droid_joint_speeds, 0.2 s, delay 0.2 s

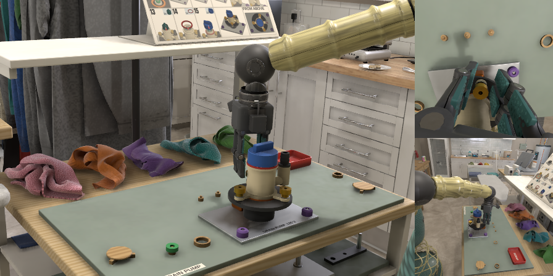R joints 152 38 30 109 -49 -69 71, 675 -270 106, 0 0 -100, -55 -84 0, 32. Torso joints 405. Camera -42 660 533, 64 -71 -30, -73 -68 3

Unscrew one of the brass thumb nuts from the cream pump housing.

[0.16, -0.20, -0.27, 0.05, 0.23, 0.16, 1.20, 0.72, -0.001]
